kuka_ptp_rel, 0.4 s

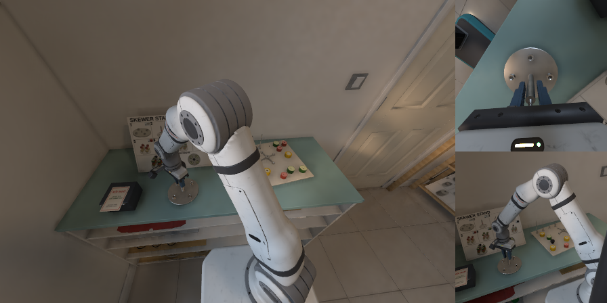R joints -41 28 109 0 43 -96, 438 327 75, 0 0 -100, 68 73 0, 24. Torso joints 455. Base. Camera 6 143 671, 72 -6 -69, -9 -100 0

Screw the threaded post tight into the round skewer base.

PTP_REL {A1 0.04, A2 0.22, A3 -0.36, A4 0.25, A5 0.50, A6 -45.82}
